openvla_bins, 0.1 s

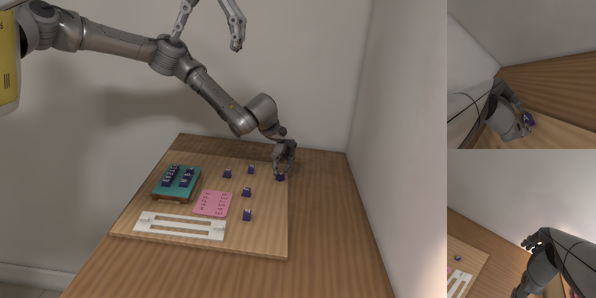R -33 -208 913, -9 94 33, 96 17 -22, 104, tips 9 -10 133, 25 112 135, 7 113 135, -11 113 131. L 181 65 1506, -9 94 33, -74 16 -66, 15, tips 15 -29 134, 16 -72 135, 7 -47 80, -11 -43 71. Base. Camera 1431, 9 -94 -33

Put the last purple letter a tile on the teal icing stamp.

128 128 128 128 128 128 255 128 128 128 128 128 128 128 128 128 128 128 128 128 130 128 128 128 128 34 128 128 128 128 128 128 128 128 128 128 128 128 128 128 128
